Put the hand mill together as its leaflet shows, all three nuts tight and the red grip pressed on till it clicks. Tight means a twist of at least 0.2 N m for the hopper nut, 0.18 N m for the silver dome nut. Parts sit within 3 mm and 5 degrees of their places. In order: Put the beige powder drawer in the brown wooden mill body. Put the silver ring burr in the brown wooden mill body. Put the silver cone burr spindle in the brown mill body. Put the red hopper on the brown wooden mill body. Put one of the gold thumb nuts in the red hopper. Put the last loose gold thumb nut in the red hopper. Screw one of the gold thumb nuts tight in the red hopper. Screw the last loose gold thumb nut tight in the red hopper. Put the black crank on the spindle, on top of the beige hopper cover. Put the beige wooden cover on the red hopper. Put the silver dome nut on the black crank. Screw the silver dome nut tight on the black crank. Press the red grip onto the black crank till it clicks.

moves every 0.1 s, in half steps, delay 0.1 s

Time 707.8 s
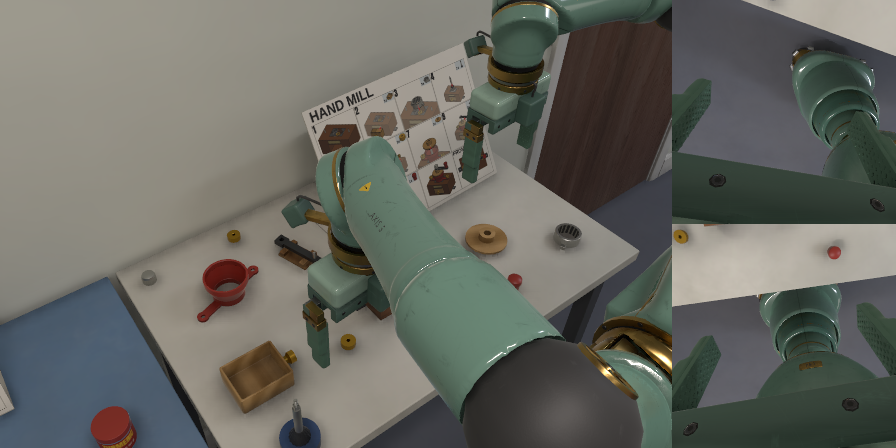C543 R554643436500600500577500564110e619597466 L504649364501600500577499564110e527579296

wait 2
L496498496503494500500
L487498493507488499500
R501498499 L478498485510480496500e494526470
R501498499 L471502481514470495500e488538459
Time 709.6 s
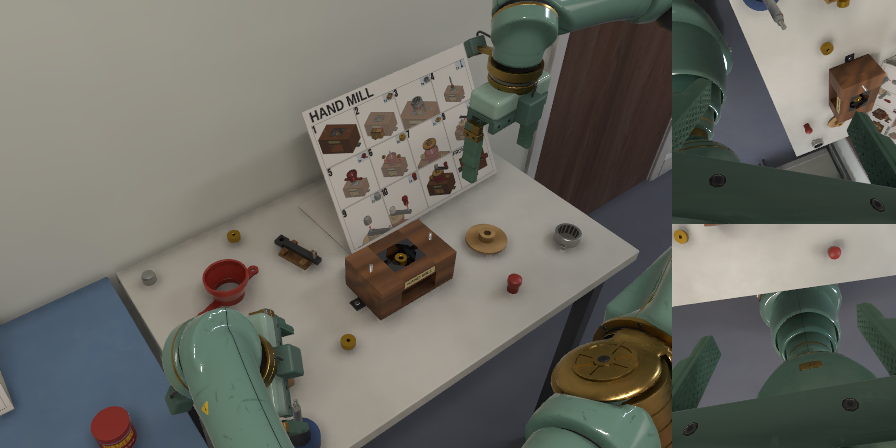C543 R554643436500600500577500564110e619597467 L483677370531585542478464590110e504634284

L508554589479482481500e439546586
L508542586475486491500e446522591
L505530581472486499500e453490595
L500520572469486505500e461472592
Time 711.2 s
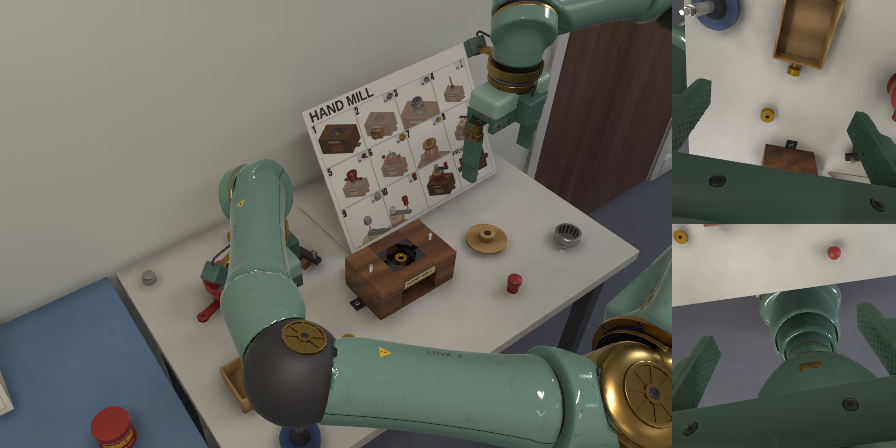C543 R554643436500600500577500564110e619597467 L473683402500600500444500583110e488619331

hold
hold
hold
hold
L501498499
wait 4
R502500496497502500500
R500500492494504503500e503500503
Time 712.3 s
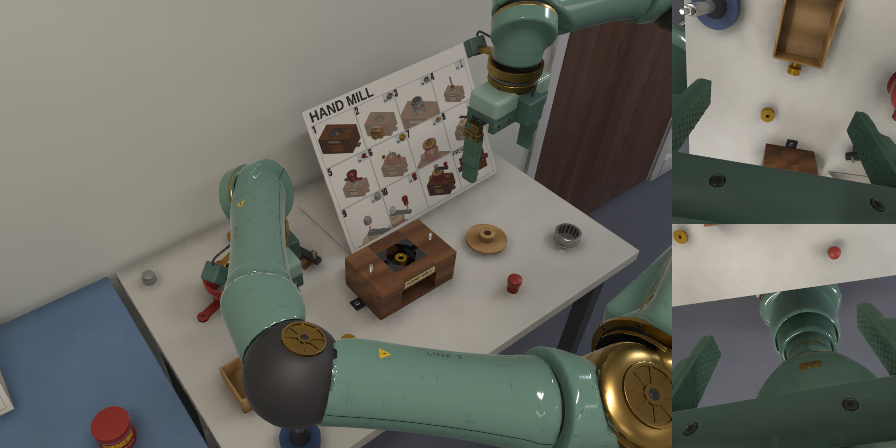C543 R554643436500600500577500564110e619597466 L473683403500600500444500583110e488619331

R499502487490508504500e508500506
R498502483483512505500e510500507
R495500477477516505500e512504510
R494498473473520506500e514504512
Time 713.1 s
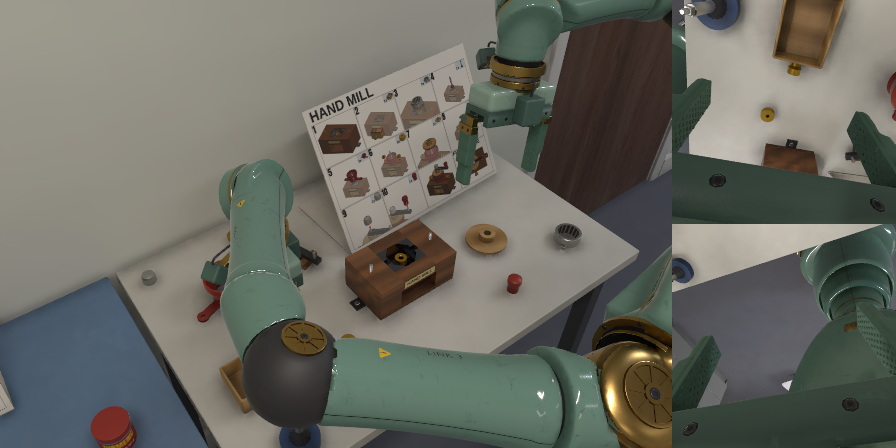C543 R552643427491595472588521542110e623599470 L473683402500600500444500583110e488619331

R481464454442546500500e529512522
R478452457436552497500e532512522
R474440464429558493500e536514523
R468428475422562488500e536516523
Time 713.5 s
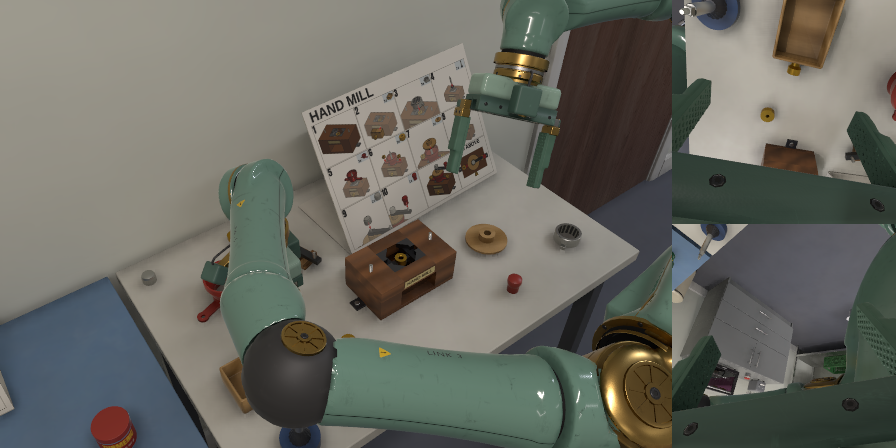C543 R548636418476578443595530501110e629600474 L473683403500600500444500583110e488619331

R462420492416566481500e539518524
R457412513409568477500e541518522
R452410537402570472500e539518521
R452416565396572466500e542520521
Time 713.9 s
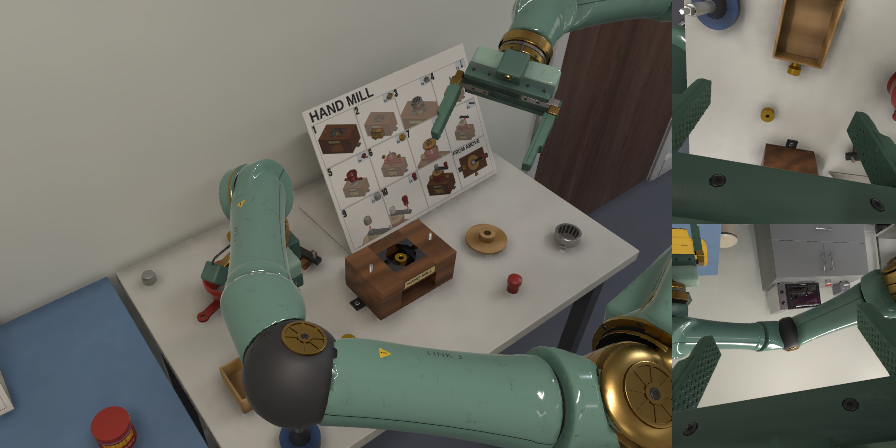C543 R539618417447537424581494441110e638604479 L473683403500600500444500583110e488619331

R453428592391574461500
R458446618385574458500
R466468641382572458500
R478498657381572456500
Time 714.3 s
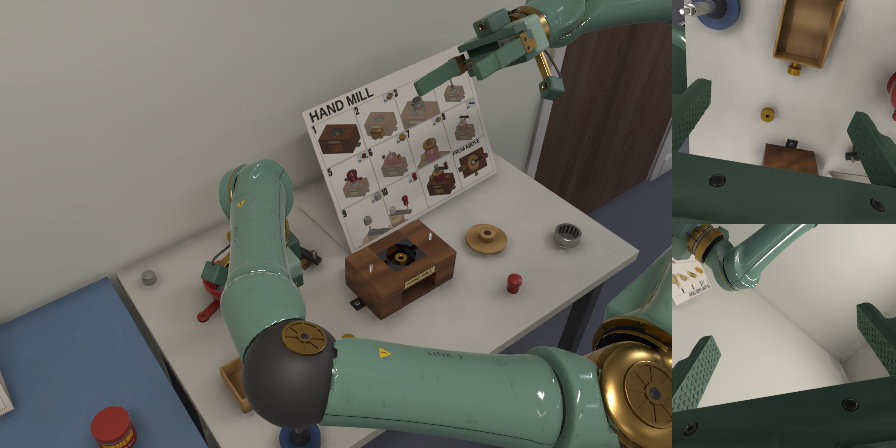C543 R529604437416502446535425443110e647608483 L473683403500600500444500583110e488619331

R493528667379574458500
R513558667381574459500
R534588661384574459500e542526509
R556612646386576459500
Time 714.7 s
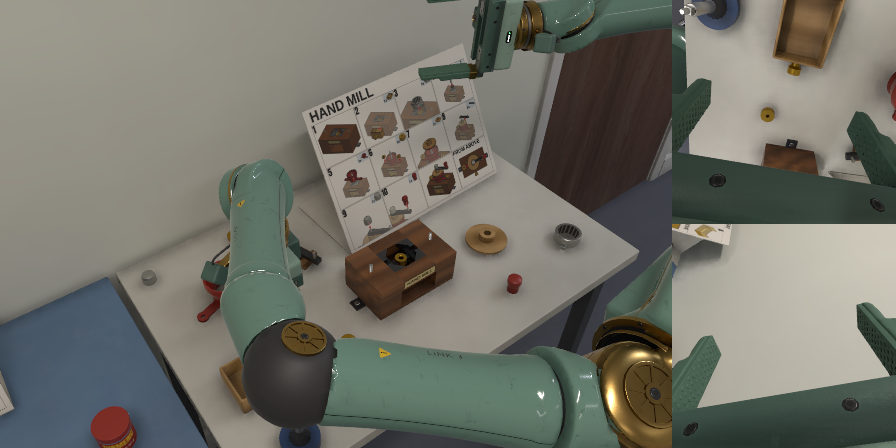C543 R529612471400505495494402517110e657613485 L473683403500600500444500583110e488619331

R576632623392576459500
R595638600401576459500
R610640572408574458500e540518501
R621636545416572458500e540522501
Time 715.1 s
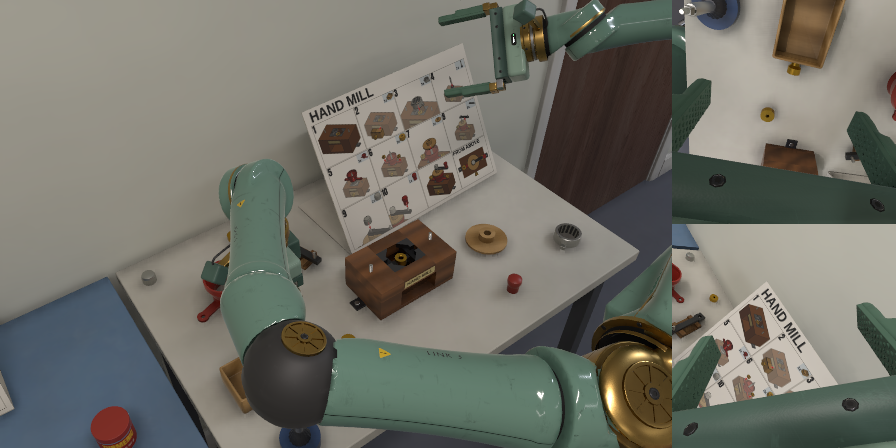C543 R543636494411537527497438578110e664616486 L473683403500600500444500583110e488619331

R627630520423570457500e535518499
R629614502432564457500e534512495
R626598485442558459500e530514496
R621582476449554461500e526514495
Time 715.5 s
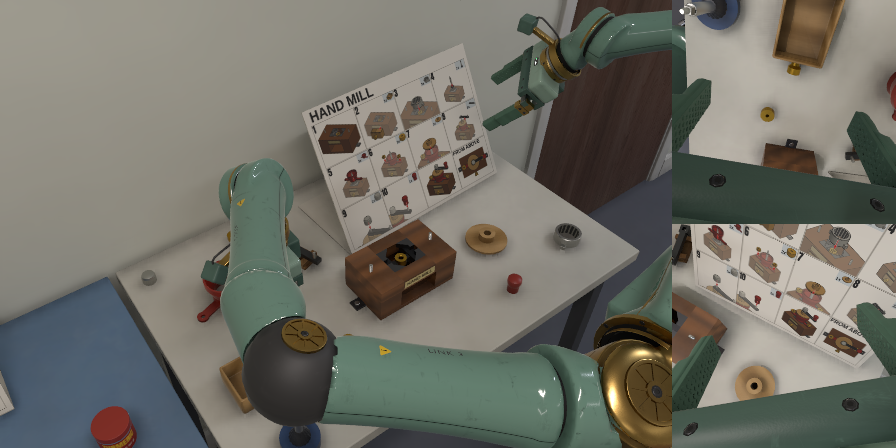C543 R572665499447579530535489593110e674622486 L474683402500600500444500583110e488619331

R614564469456548462500e526512495
R604552464461540462500e521510493
R593540464468532464500e514508495
R579530466474528470500e517508498
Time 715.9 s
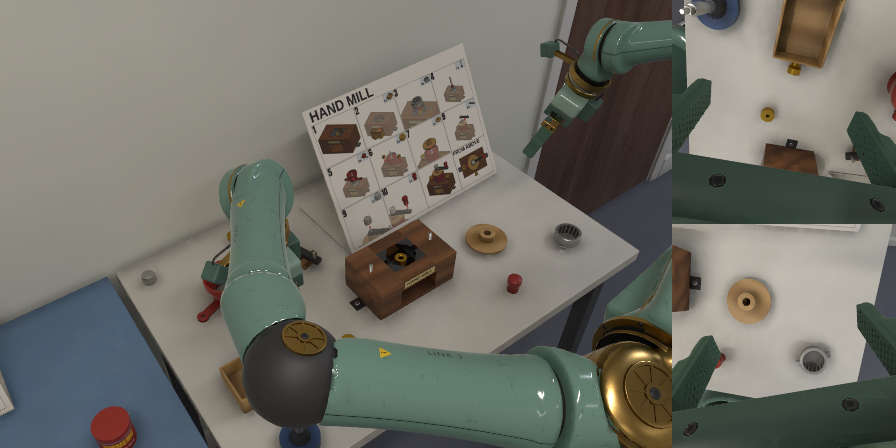C543 R592677493474595517560502580110e679624485 L474683403500600500444500583110e488619331

R567520469479522475500e514508498
R556514474484518477500e510504499
R543510481488512481500
R529506487492508488500
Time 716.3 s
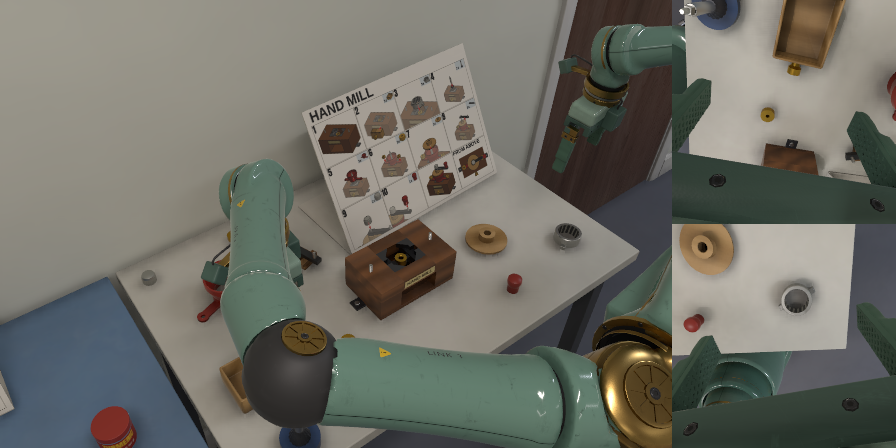C543 R607682487494600504573502568110e682625484 L474683403500600500444500583110e488619331

R517502492494506494500
hold
hold
hold
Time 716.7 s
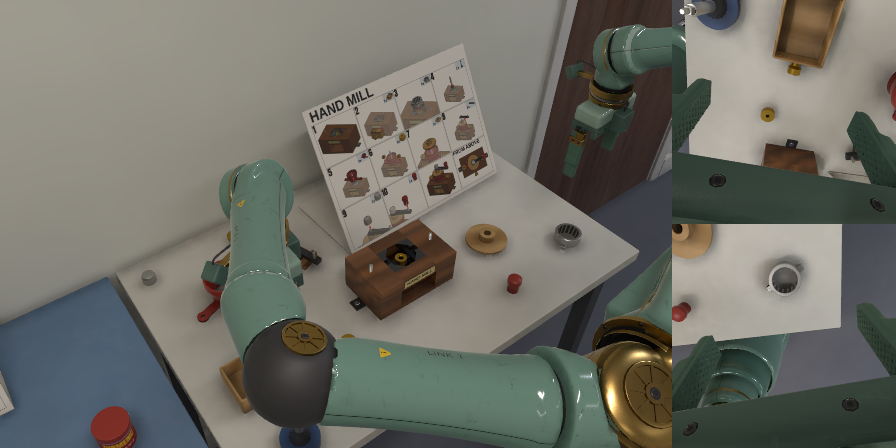C543 R611683485499600500576501565110e683625484 L474683403500600500444500583110e488619331

R500522497501500499494 L499520501500500500496
R502550496501500499482 L496544504500500500487
R502582496 L491572508
R501602499500500500488 L487590512499500501492
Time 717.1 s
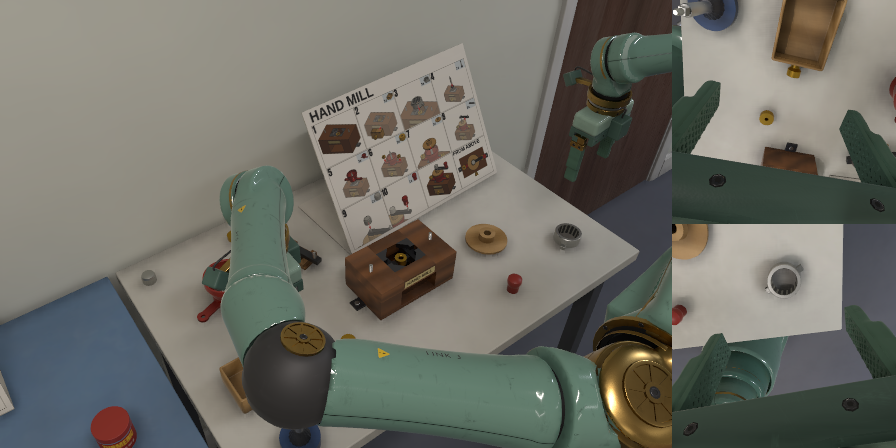C543 R611688485500600500576499565092e683627484 L473687403500600500444500583097e488621332

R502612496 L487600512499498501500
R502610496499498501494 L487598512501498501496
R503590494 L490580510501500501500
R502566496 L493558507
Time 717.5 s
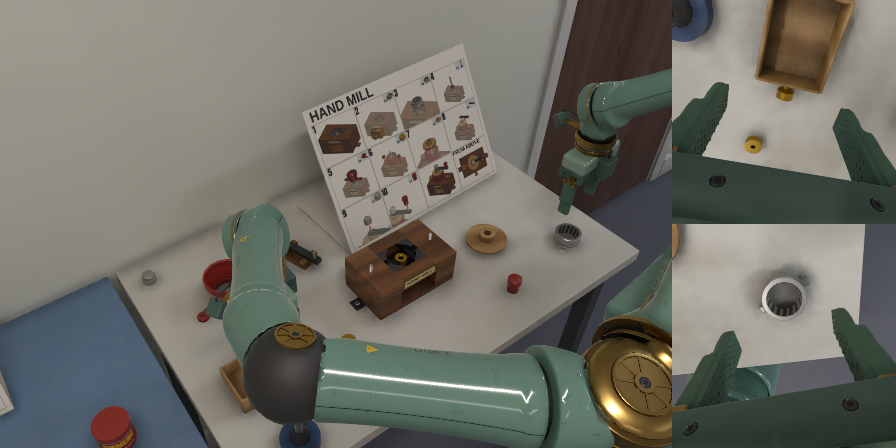C543 R611713484501600499576500565074e680639486 L470709406500600499444501583085e486632339

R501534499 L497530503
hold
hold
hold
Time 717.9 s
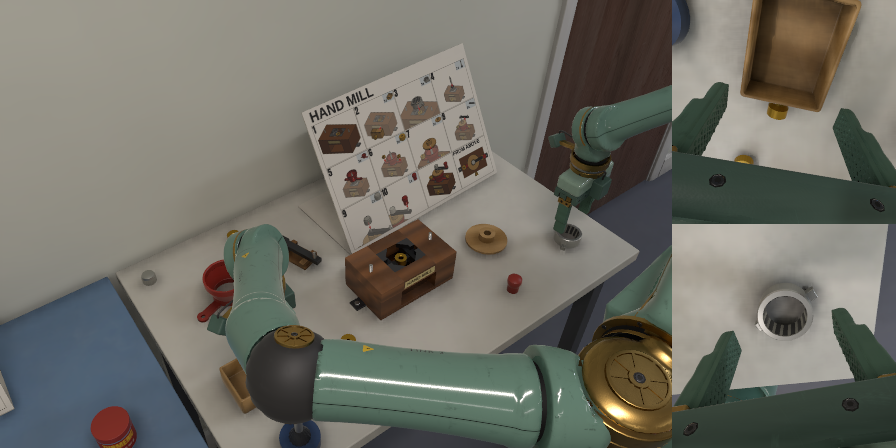C543 R612719484501600500576500565074e680641486 L470715407500600500444500583085e486634340

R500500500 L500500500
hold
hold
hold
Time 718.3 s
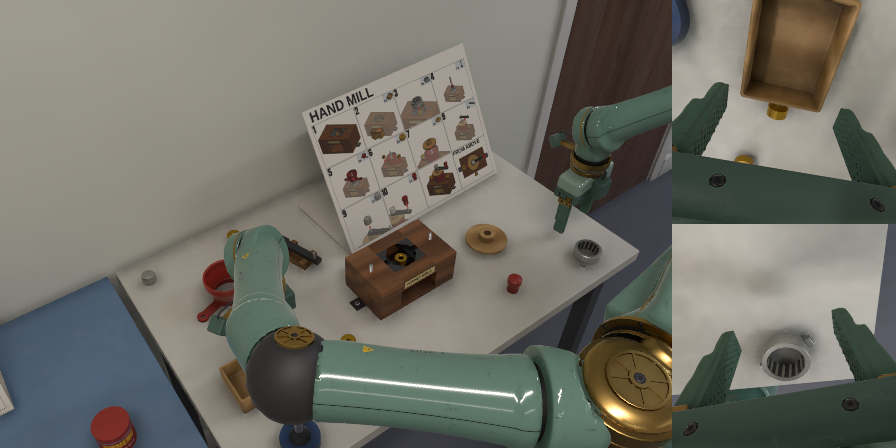C543 R612719484500600500576500565074e680641486 L470715407500600500444500583085e486634340

R507498487 L507506504500500500490
R515500472 L515514510500500500467
R527500455 L528526518
R532502447500498500500 L532536522500500500496
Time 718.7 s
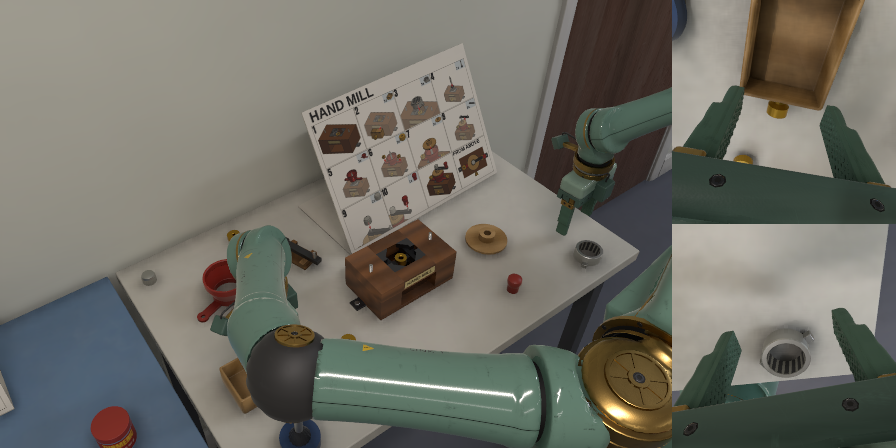C543 R613719480500600500576500565074e682641485 L472717408500600500444500583052e486635342

R528502451 L525550518
R521500464 L514556509
R510500479 L504548502
L500532500
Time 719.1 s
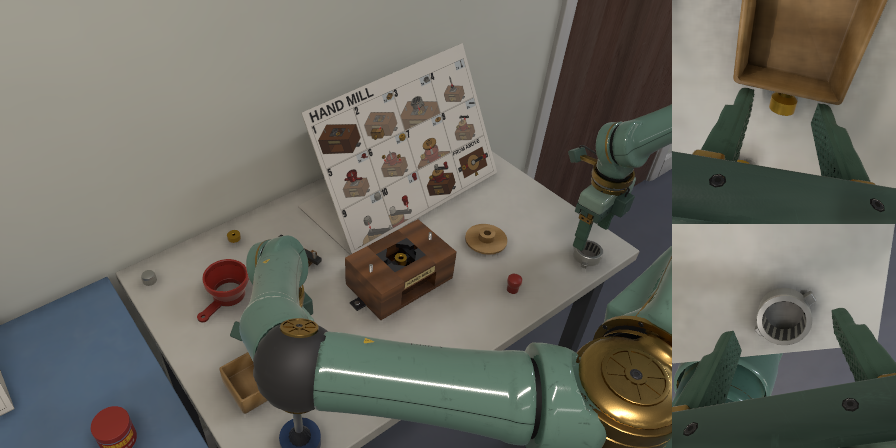C543 R618720472500600500575500566074e686641484 L476727411500600499444501583047e487639346

L500514500
hold
hold
L500498500501500501460
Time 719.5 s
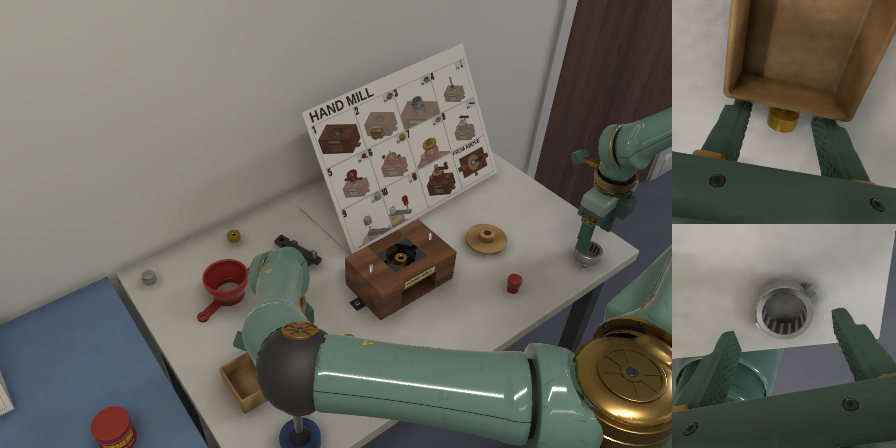C543 R619720471500600500575500566074e686642484 L477731411501600500444500583047e487641347

L500498500500500500460
L501498499500500500466
hold
hold
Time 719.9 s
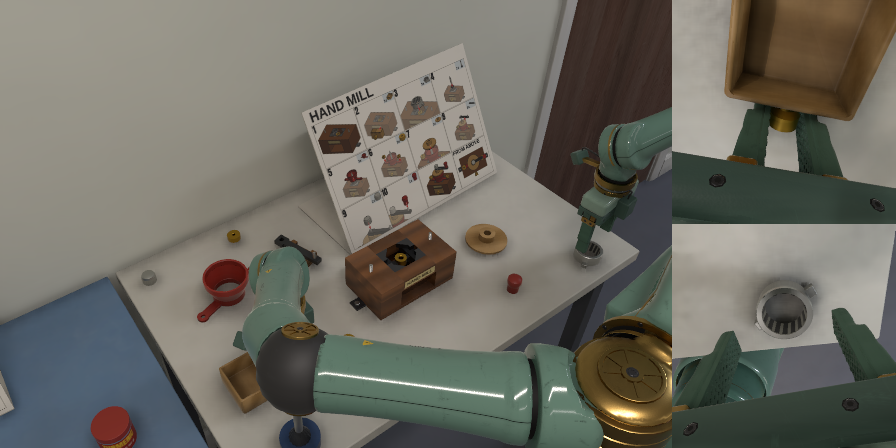C543 R619720471500600500575500566074e686642484 L477731411500600500444500583021e487641347

hold
R500506500 L506478500500506500500e499484501
R500516500 L516458502500514500500
R501530499 L541444505500538500500
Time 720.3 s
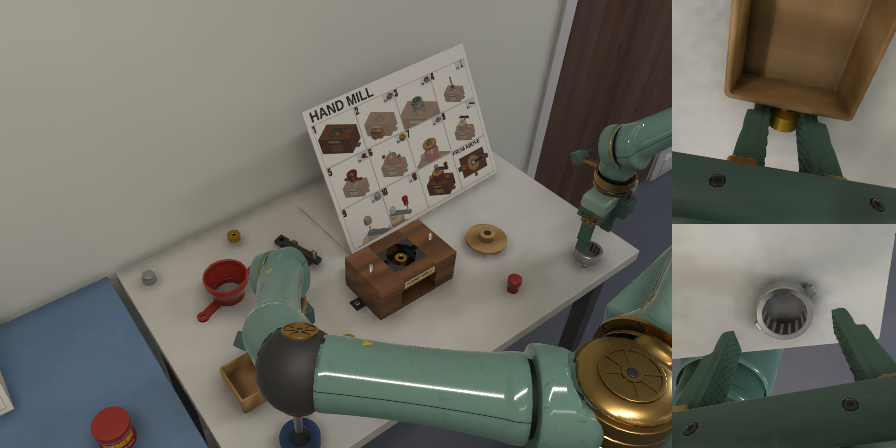C543 R619721471500600500575500566074e686642484 L477728412500600500446500584021e487638346

R501540499 L566442509500560500500
R501536499 L579444510499572501500
R501524499500500500460 L582446510497576500500
R501510499500500500460 L583446512499576499500
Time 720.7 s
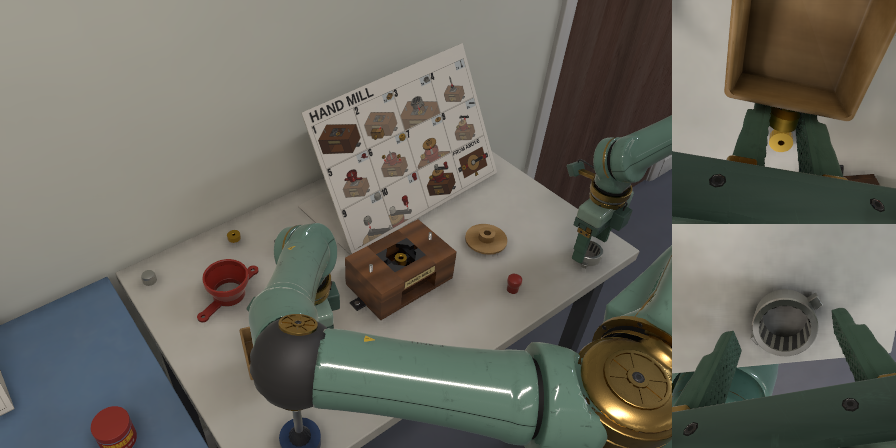C543 R619728471501600500575500566074e684645484 L491717413499600500486499599021e487633345

R501502499500500500460 L585448510499576499500
R500500500501500501490 L583450512499576499500
R500500500501500501490 L582454510499576499500
R500500500500500500490 L582458510500576500500
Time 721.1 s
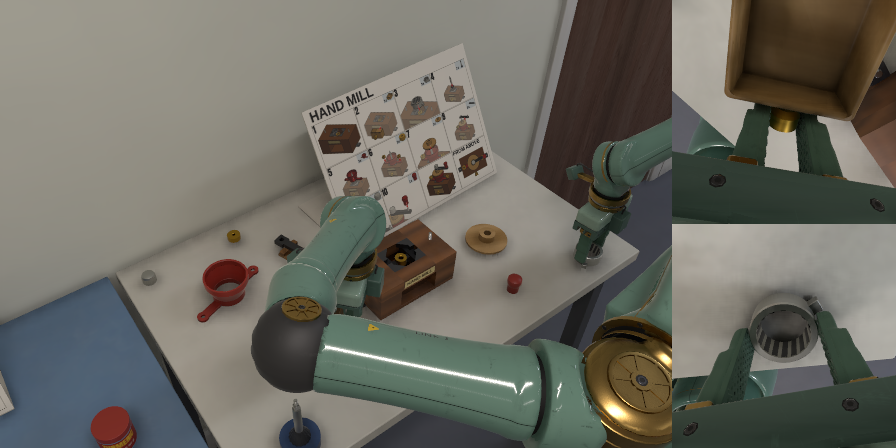C543 R619729471500600500575500566052e684646484 L508706416500600500540500592021e488629348

L579464510500572500500
L566474509500560500500
L546482508500544500500
L525492503500524500500
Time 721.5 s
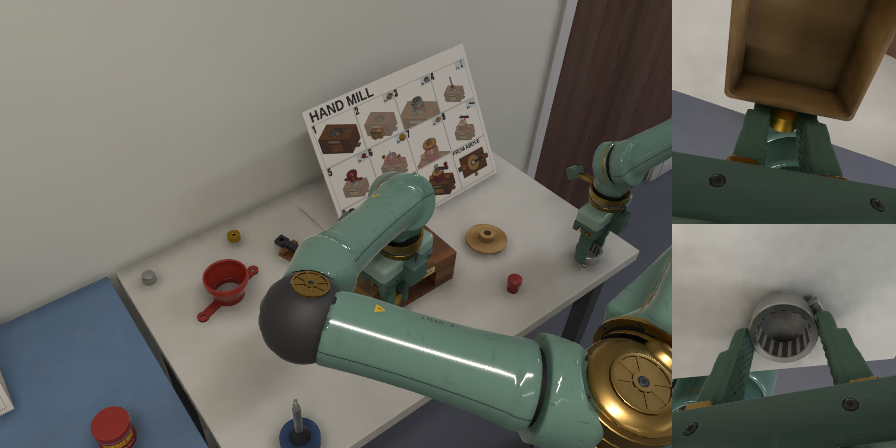C543 R619729471501600500575500566052e684646484 L521700417500600500575500566021e489627353

hold
hold
hold
hold
L520506500497498497500
